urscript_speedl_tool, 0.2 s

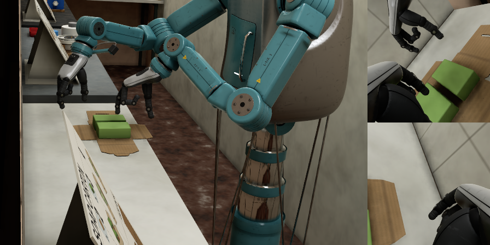R -286 477 1630, 6 100 8, -57 10 -82, 51, tips 15 -1 125, 15 87 122, 6 43 74. L -103 478 1575, -5 100 0, 100 5 0, 54, tips 16 1 126, 15 -93 125, 6 -43 74. Camera 549, 2 30 95, 100 -8 0

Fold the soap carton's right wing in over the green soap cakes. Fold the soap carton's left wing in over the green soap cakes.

speedl(in_tool([0.064, 0.077, 0.035, 0.05, 0.02, -0.06]), a=5) # right
rq_move(153) # right
set_thumb([0.001, 0.028, -0.032]) # right
set_index([0.004, -0.051, -0.057]) # right
set_middle([0.000, 0.000, 0.000]) # right
speedl(in_tool([0.052, 0.062, 0.038, 0.06, 0.03, 0.23]), a=5) # left
rq_move(138) # left
set_thumb([0.000, 0.000, 0.000]) # left
set_index([0.000, 0.047, -0.074]) # left
set_middle([0.000, 0.000, 0.000]) # left
